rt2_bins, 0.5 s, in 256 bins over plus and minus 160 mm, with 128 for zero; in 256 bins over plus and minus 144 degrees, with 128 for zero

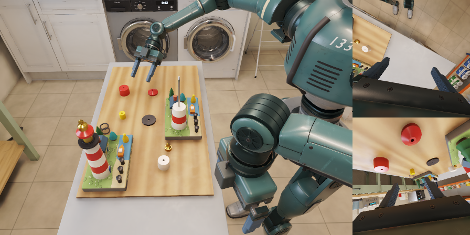R 507 -434 969, 53 56 -63, -71 70 2, 67. L 420 240 1149, 0 0 -100, 0 100 0, 110. Base. Camera 582 422 1595, -18 -67 -72, -96 27 -1

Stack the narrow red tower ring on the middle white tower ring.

0 167 86 93 128 128 121 111 128 128 128 128 128 128 0 128 128 128
